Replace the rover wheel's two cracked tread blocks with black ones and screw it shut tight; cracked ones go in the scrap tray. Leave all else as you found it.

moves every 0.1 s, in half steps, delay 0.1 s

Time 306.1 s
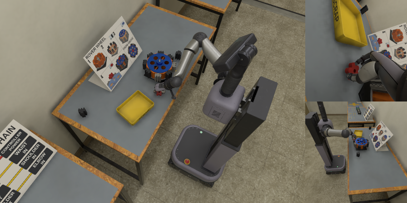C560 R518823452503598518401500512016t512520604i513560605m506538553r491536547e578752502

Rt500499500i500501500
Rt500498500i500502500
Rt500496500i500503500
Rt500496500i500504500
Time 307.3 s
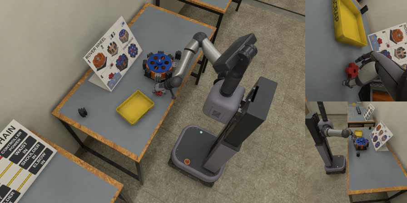C560 R518823452503598518401500512042t513501605i512576605m506537562r492534555e578752502

R501480498t500495500i500505500
R501458498t500492500i500509500
R501426506496500501500
R500406518494500501500
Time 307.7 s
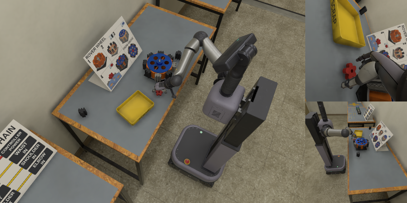C560 R518818452503598518401500512052t513495605i512584605m506536562r492534555e579750502

R500396543490500502500t500499500e574464525
R502398567490500500500e592478533
R502414594488500501500
R503432613488500501500
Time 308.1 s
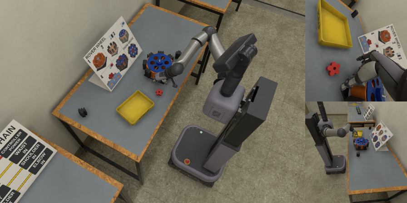C560 R518801460502599513401500512055t513493604i512585605m506536563r492534555e590744505

R501448623488500503500
R502456627490500502500
R501464625490500500500
R502468619490500500500
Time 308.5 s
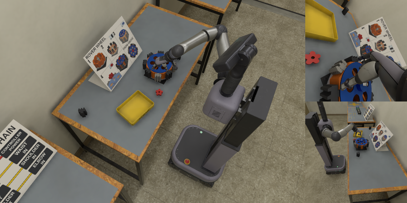C560 R518792482501600505401500512055t513493604i512585605m506536563r492534555e607746510

R503482598492500502500e539524507
R503494571494500501500
R502500541
hold
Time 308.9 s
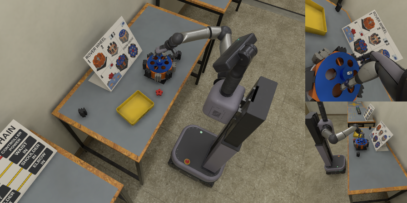C560 R519789498500600500401500512055t513493604i512585605m506536563r492534555e614749512

hold
hold
hold
Rt500499500i501501500m499500503
Rt500498500i504502500m499504519
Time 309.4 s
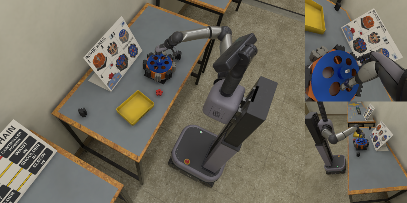C560 R519789499500600500401500512055t513493604i513586605m506536563r492534555e615750512

Rt500497499i506503499m499523536
Rt500497499i506502500m500544537
Rm499547522
Ri502502499m502529506
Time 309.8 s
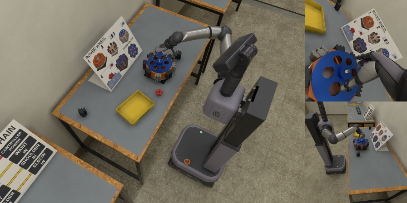C560 R519789499500600500401500512074t513490603i519587605m504566604r492534555e615750512

Rm501515500
hold
Ri500501500
hold
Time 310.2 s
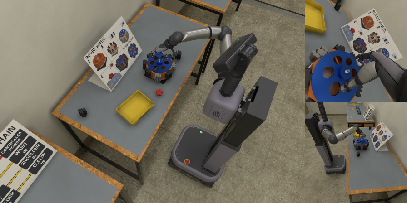C560 R519789499500600500401500512081t513490603i520589604m505589605r492534555e615750512

hold
hold
R500526498t500513501i500489501m500492500
R498548500500498500500t500516501i500488501m500488500
R500552500t500514501i500488500m500489500
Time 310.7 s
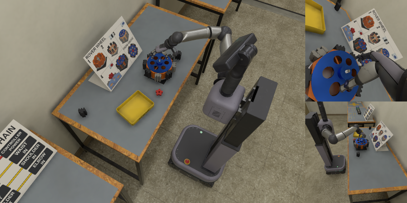C560 R518790499500600500401500512081t513492604i520586605m505587606r492534555e615750512

R500538500t500512500i500489500m500489500
R500520498t500513500i500488500m500488500
Rt500513500i500488500m500488500
Rt500508500i500488500m500488500
